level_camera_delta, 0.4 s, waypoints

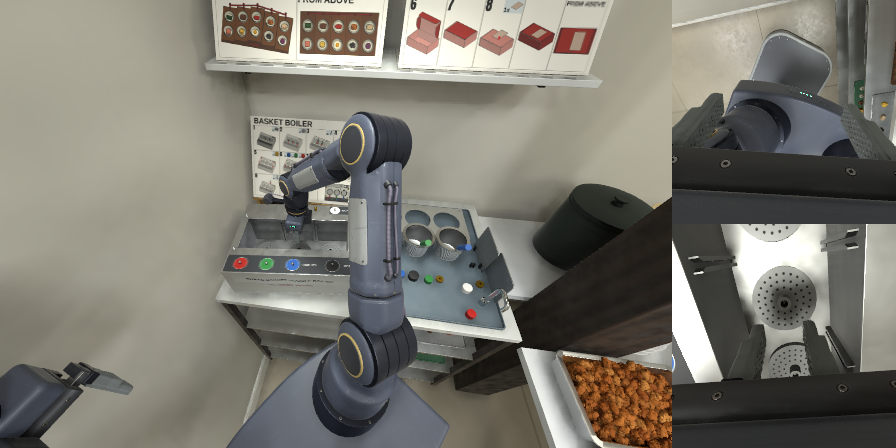R -127 629 515, -8 100 1, 9 0 100, 34. L -311 384 -3, 0 100 0, 40 0 92, 110. Base. Head -47 48. Camera 765, 0 75 67, 100 0 0

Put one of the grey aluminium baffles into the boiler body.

R579448485499529498487 L500500500500500500500 B500500500
